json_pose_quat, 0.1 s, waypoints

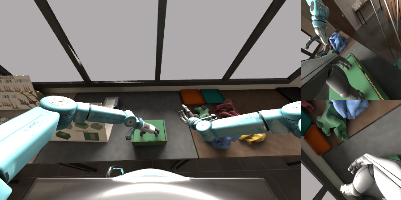R 485 -213 1057, 96 29 1, 1 0 -100, 46, tips 15 16 124, 21 78 125, 4 77 125. L 358 8 945, 0 0 -100, -4 100 0, 83, tips 15 2 124, 21 -95 126, 5 -96 125. Base. Head 0 49. Camera 94 0 1599, 66 0 -75, 0 -100 0
{"right": {"position": [0.485, -0.213, 1.057], "rotation": [0.571, -0.566, 0.418, -0.422], "gripper": 0.046, "thumb": [0.015, 0.016, 0.124], "index": [0.021, 0.078, 0.125], "middle": [0.004, 0.077, 0.125]}, "left": {"position": [0.358, 0.008, 0.945], "rotation": [0.001, -0.018, 1.000, -0.001], "gripper": 0.083, "thumb": [0.015, 0.002, 0.124], "index": [0.021, -0.095, 0.126], "middle": [0.005, -0.096, 0.125]}, "base": [0.000, 0.000, 0.000], "head": [-0.001, 0.850]}

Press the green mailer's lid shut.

{"right": {"position": [0.486, -0.214, 1.056], "rotation": [0.572, -0.563, 0.421, -0.422], "middle": [0.004, 0.078, 0.126]}, "left": {"position": [0.358, 0.008, 0.953], "rotation": [0.001, -0.019, 1.000, 0.001], "gripper": 0.082, "thumb": [0.016, 0.002, 0.124], "index": [0.022, -0.094, 0.125], "middle": [0.005, -0.097, 0.125]}, "head": [0.008, 0.850]}
